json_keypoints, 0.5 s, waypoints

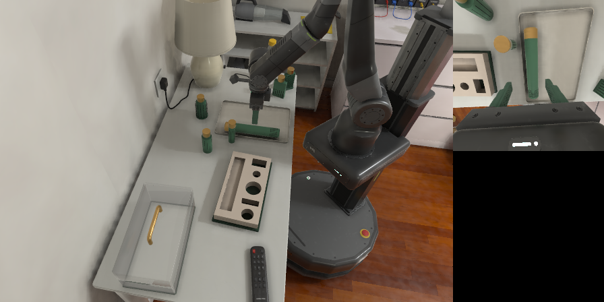R 291 -276 125, 0 1 -100, -68 -74 -1, 70. Base. Camera 865 370 945, -36 -52 -77, -83 56 1
{"arm": {"points": [291.5, -277.4, 245.0, 321.7, -243.1, 125.3, 260.9, -309.5, 124.8]}, "base": [0.0, 0.0, 0.000]}

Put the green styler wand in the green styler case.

{"arm": {"points": [287.0, -292.6, 217.4, 316.6, -261.8, 97.3, 257.1, -323.9, 97.5]}}
